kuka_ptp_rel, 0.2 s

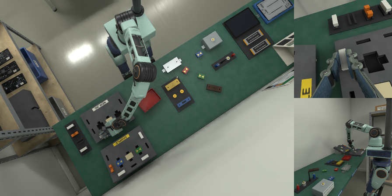R joints 12 66 -34 88 -51 16 -64, 476 -516 891, 0 -73 -68, -100 0 0, 17. Torso joints 430. Base. Camera 544 -196 2123, -10 6 -99, 54 84 0

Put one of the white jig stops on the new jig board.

PTP_REL {A1 0.35, A2 0.48, A3 0.25, A4 -0.31, A5 0.13, A6 -0.42, A7 0.16}
GRIP(8.0)
